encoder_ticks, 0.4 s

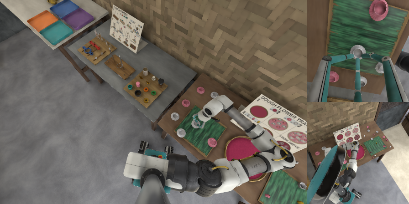R joints 61 69 -70 120 -104 88 96, 380 -266 73, 0 0 -100, -69 73 0, 17, tips 0 -22 199, 18 10 200, -2 1 199. Torso joints 376. Base. Camera 54 2 1078, 38 8 -92, 20 -98 -1
2737,2838,1251,3416,866,3045,3139,17,0,-22,199,18,10,200,-2,1,199,376,0,0,2048

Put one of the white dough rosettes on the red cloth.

2737,2838,1251,3416,866,3044,3138,7,0,-13,200,11,6,200,-2,1,199,376,0,0,2048
